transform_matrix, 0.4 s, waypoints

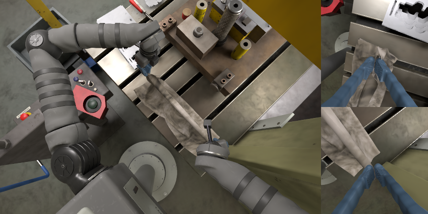R 417 -37 180, 34 -7 -94, 85 -41 34, 1. L 425 387 145, -17 0 -98, 98 8 -17, 2. Camera 259 110 947, 13 14 -98, 74 -68 0
right matrix: 0.410 0.847 0.339 0.417 0.909 -0.412 -0.070 -0.037 0.080 0.337 -0.938 0.180; gripper: 0.001
left matrix: -0.083 0.981 -0.174 0.425 0.996 0.085 0.002 0.387 0.017 -0.173 -0.985 0.145; gripper: 0.002

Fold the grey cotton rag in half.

right matrix: 0.410 0.847 0.339 0.417 0.909 -0.411 -0.071 -0.037 0.079 0.337 -0.938 0.180; gripper: 0.004
left gripper: 0.001
